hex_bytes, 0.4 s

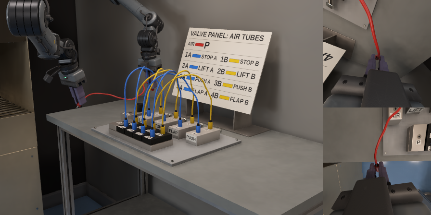R -309 353 1466, 20 95 22, 75 0 -66, 13. L -46 352 1740, 8 99 10, -82 1 57, 13. Base. Camera 472, 0 25 97, 100 1 0

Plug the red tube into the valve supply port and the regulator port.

8228F2730856A7072AFFF9E79586A27FCAAD56CFFF800800800
